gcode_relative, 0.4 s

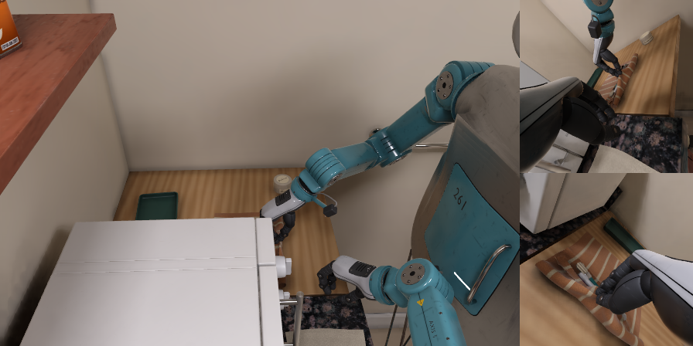R 408 -240 963, -1 0 -100, 100 -8 -1, 0, tips 13 40 123, 20 50 125, 4 50 123. L 316 -39 1000, 16 -19 -97, -63 73 -25, 18, tips 15 -31 125, 21 -63 126, 4 -63 125. Base. Camera 542 472 1704, -10 -79 -60, -99 13 0

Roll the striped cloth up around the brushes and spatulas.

T1 G91 G1 X-4.9 Y0.2 Z9.0 A0.0 B0.0 C0.0 S0.5
T2 G91 G1 X0.0 Y0.0 Z0.0 A0.0 B0.0 C0.0 S17.9
